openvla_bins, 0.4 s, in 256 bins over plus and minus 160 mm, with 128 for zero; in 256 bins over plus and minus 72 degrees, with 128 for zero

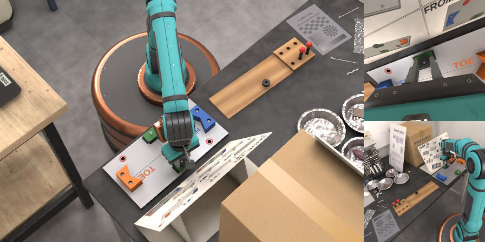R 0 127 1642, 4 51 86, -83 50 -26, 27. Camera 1528, -4 -51 -86

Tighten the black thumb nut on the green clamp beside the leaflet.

128 128 128 128 128 128 97
